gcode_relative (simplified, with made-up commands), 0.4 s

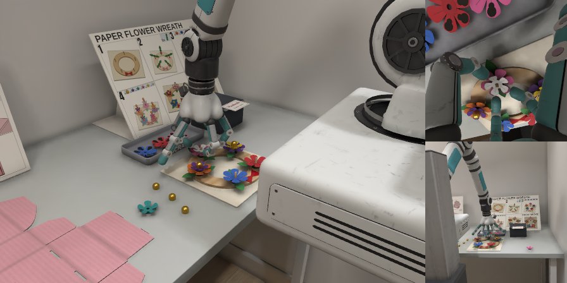R 500 -116 30, 0 0 -100, -98 -19 0, 46, tips 0 -31 132, 113 -37 129, 18 25 132, -18 25 133, -112 -37 130. Base. Camera 16 496 442, 53 -72 -45, -80 -60 3

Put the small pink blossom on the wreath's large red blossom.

G91 G1 X-0.1 Y-0.6 Z19.5 A0.0 B0.0 C0.0 S46.0
M100 (little) -1.1 0.1 -1.0
